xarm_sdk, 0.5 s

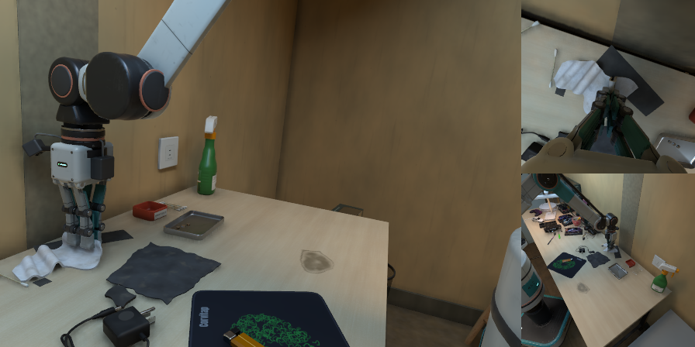R 578 444 36, 0 0 -100, 76 -66 0, 4. Camera -51 430 296, 88 -43 -21, -42 -90 10
arm.set_servo_cartesian([578.1, 443.7, 36.3, -179.9, 0.2, 49.0])
arm.set_gripper_position(27)

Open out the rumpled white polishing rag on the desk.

arm.set_servo_cartesian([580.6, 439.7, 106.6, -179.9, 0.2, 49.0])
arm.set_gripper_position(0)
